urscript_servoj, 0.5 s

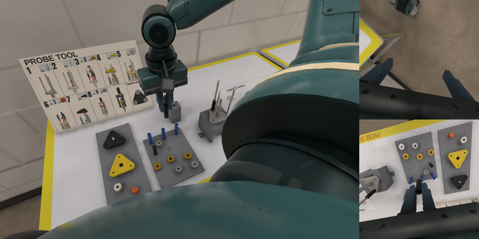R joints -32 129 26 127 111 -62 71, 355 -267 1038, 0 0 -100, 34 94 0, 13. L joints 87 96 -94 136 -94 85 -123, 278 361 982, 0 -1 -100, -29 96 -1, 110. Torso joints 442. Base. Head -45 49. Camera 85 -55 1367, 47 -47 -75, -70 -71 0
servoj([-0.5511, 2.2567, 0.4536, 2.2143, 1.9423, -1.0828, 1.2330]) # right
rq_move(225) # right
servoj([1.5257, 1.6777, -1.6376, 2.3760, -1.6439, 1.4866, -2.1463]) # left
rq_move(0) # left
set_torso([0.442])
set_base([0.000, 0.000, 0.0000])
set_head([-0.7806, 0.8484])

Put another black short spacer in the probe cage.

servoj([-0.2097, 2.0253, 0.3531, 2.1914, 2.0009, -1.4118, 1.0564]) # right
rq_move(255) # right
servoj([1.5238, 1.6762, -1.6396, 2.3764, -1.6474, 1.4840, -2.1442]) # left
set_torso([0.443])
